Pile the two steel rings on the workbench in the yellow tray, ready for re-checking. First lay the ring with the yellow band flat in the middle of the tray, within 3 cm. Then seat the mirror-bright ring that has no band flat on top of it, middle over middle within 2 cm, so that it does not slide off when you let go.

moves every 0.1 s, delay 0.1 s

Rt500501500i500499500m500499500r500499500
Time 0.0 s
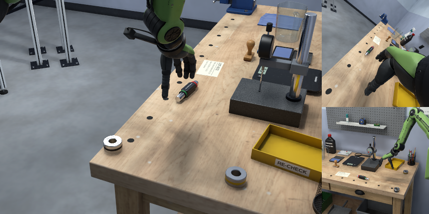C532 R505617465500600500540500592096t515488623i521606624m504606625r487607622e502504409

R501500497501501500500t500509501i500491501m500491500r500491500
R504501492503504500500t500511501i500487501m500488500r500488500
R508502484505508500500t500515501i500486501m500488500r500488500
R512503475508512499500t500506500i500495500m500489500r500490500
R514504469509515499500t500505500i500496500m500495500r500495500
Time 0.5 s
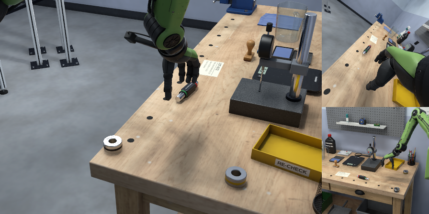C532 R508618460501600505547495588076t515502624i521591626m504594625r488594622e505506403

R515504466509517499500i500501500m500501500r500496500
R514504467509518498500t500511500i500495500m500499500
R513504469508518498500t500502500i500498500m500498500
R513504471507518498500t500509500i500495500m500496500
R513505472507518498500t500496500i500501500m500498500
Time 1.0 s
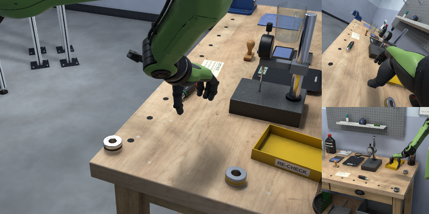C532 R516620443508597521573480565064t515509624i521587626m504588625r488589622e513527366

R512505474506519498500t500497500i500501500
R511505476506519498500
R510505479504519498500
R509506482503519499500
R510506485502520499500
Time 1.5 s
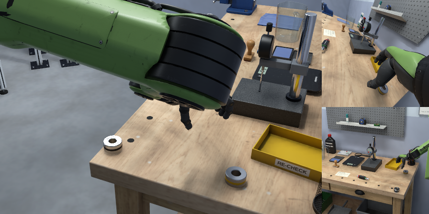C532 R522622432518595525588473538067t515506624i521588626m504588625r488589622e507548346

R510506488502520500500
R510505489501520501500
R511504490500520501500
R511504491499520502500
R511504492498520503500
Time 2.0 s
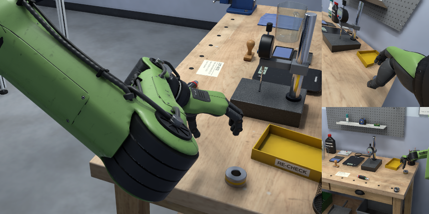C532 R528626426525595519596474504067t515506624i521588626m504588625r488589622e494575340

R511504493498520503500
R511504493498519504500
R511504493498519504500
R511505493497519505500
R510507493497519505500
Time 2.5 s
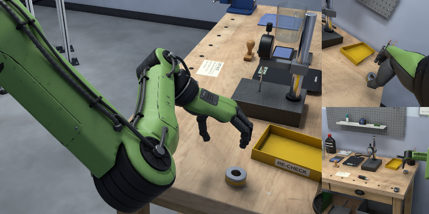C532 R533629422523597507594480471067t515506624i521588626m504588625r488589622e488591350

R510509493498519506500
R511511492497519506500
R511513492497519506500
R510515492498517505500
R508515492498515505500
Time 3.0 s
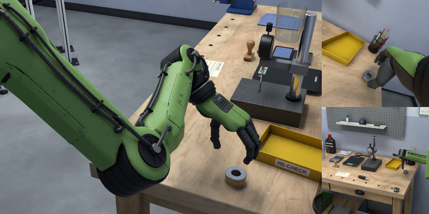C532 R538635418512599496580488442067t515506624i521588626m504588625r488589622e487597363

R507512493498511504500
R505507496499507502500
R502503498499504501500
R500501499
hold
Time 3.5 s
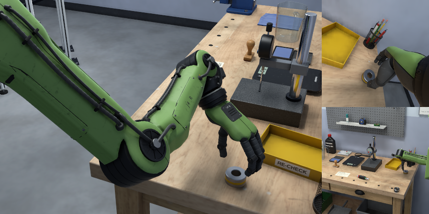C532 R540639415506600492571490430067t515506624i521588626m504588625r488589622e486599370

hold
R499504499501503500500
R499509499501506501500
R498515499502509501500
R499518500502512501500
R499517500502513501500
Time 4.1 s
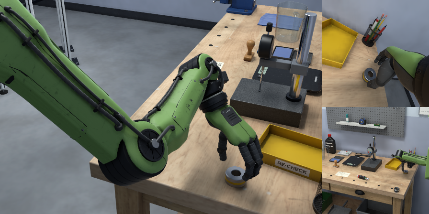C532 R540643415505600493566492425067t515506624i521588626m504588625r488589622e485600372

R499514500501511501500
R500511499501507501500
R500510499
R500506500
hold
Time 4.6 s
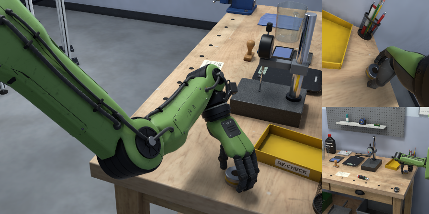C532 R540650415502600495553495415067t515506624i521588626m504588625r488589622e484602377

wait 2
Rt500505500i500496500m500495500r500495500
hold
Ri500496500m500495500r500495500
Rt500504500i500496500m500495500r500495500
Rt500504500i500496500m500495500r500495500
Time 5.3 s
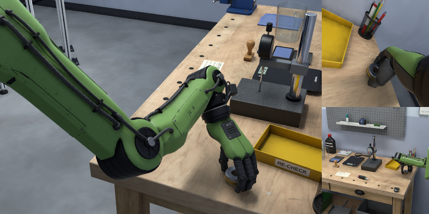C532 R540651415502600495553495416057t515511624i521584626m504582625r488583622e484602377

Rt500504500i500495500m500495500r500495500
Rt500504500i500495500m500495500r500495500
Rt500504500i500495500m500495500r500495500
Rt500504500i500495500m500495500r500495500
Rt500504500i500495500m500499500r500495500
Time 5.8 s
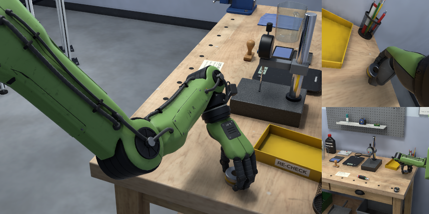C532 R540651415502600495553495416046t515516624i521577626m504576625r488576622e484602377

Rt500505499i500497499m500498499r500496500
Rt501514498i500493499m500496499
Rt502523495i500488497m500493498
Rt502524494i499487497
Rt502524494i499484497m500491498r500498500
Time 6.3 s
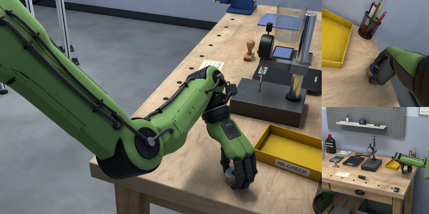C532 R540651415502600495553495416041t515519624i521576625m504574625r488571622e484602377

hold
Rr500498500
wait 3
R500494500500499499500
R500488500499497499500
R500483500499492499500
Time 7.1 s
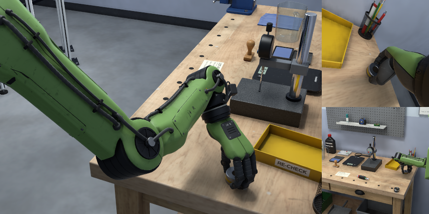C532 R540650415503600495554495416040t516519624i521576625m503573625r488568622e484601376

R499480501498488499500
R502474502498485498500
R508470505497485498500
R520474510499495500500
R529482514502505502500
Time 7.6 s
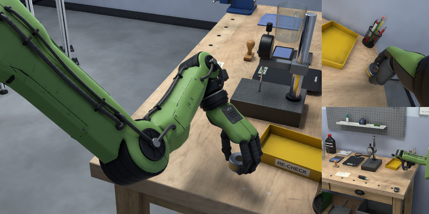C532 R542638416506600493571490430040t516519624i521576625m503573625r488568622e488598372

R530490514503506502500t500523495m501491498
R526496512503499502500
R524498510502490501500
R525498510501483500500
R528498513500480499500t502524494m501492497
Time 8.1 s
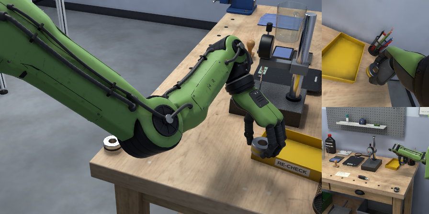C532 R557634423502600496573496432041t514519624i521575625m503573626r488568622e493593382

R532498516500480499500
R535499518500480499500
R537500518500480499500
R536505517500480499500
R533512516501480499500
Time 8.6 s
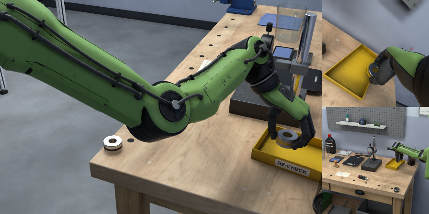C532 R572635430503600497591496459041t514519624i521575625m504573625r488568622e495589388

R523522512501483499500
R512529507500487499500
R503526502500492499500
R500517500501495499500
R499507500t503524494
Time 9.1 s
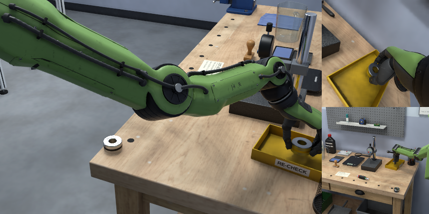C532 R583646436504600498599496484040t514519624i521575625m504573625r488568622e496586396

R499502500
hold
hold
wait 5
R500499500500499500500
R501501500
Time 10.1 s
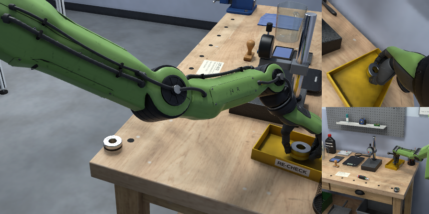C532 R583648435505600499599495486040t515519624i521575625m504573625r488568622e496587396

R501503500500498500500
R500504500
R500505500500498500500
R500504500
R499505500500499500500
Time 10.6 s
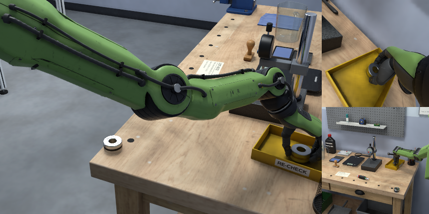C532 R583650435505600499599495488040t515519624i521575625m504573625r488568622e496586397

R499499500
Rt504524494
hold
hold
hold
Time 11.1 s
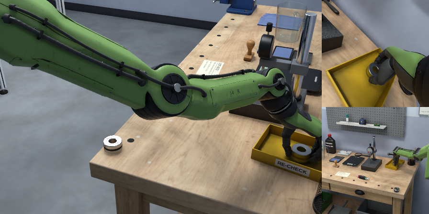C532 R583650435505600499599495489040t516519624i521576626m504573625r488568622e496586397

hold
Rt500512498i499492499m501496499
Rt499500500i500500501m500500501
Rt500499500i500502500m500502500r500502500
R500500500t500497500i500502500m500503500r500503500
Rt500497500i500503499m500504499r500505500
Rt500492500i500507500m500508500r500512500
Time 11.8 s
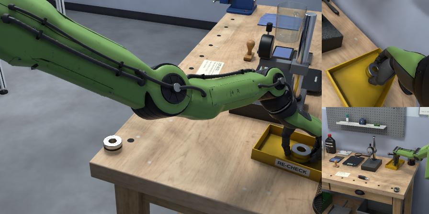C532 R583650435505600499599495489046t516516624i521578626m504576625r488571622e496586397

Rt499494500i500505500r500512500
Rt499496500
Rt499500500
Ri500499500
hold
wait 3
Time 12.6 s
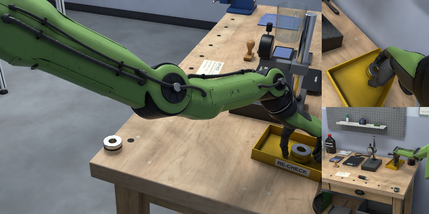C532 R583650435505600499599495489057t515511625i521583626m504583625r488583622e496586397

R499500500
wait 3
R500493500500503501500
R500485500500506501500
R499474500500509502500
R495469500500512503500
R486469502501514503500
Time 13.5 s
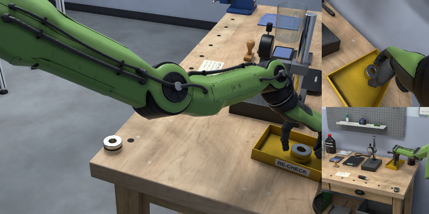C532 R583643435503600499598497480057t515511625i521583626m504583625r488583622e497584397

R474475503501514502500
R461486504500512501500
R452494504500509501500
R445500506500505501500
R442501506500501501500
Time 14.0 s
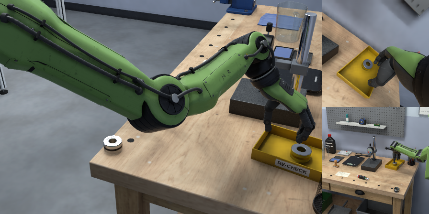C532 R568634437501600500592499461057t515511625i521583626m504583625r488583622e494590391

R441502506500495501500
R441502507500490501500
R443503507500485501500
R446503507500482501500
R451502506500480501500
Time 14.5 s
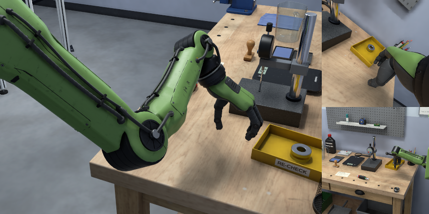C532 R536634439501600500597499474057t515511625i521583626m504583625r488583622e483603376

R455501506500480501500
R458502506500479501500
R460502506499479501500
R461501505499479501500
R462501505500480501500
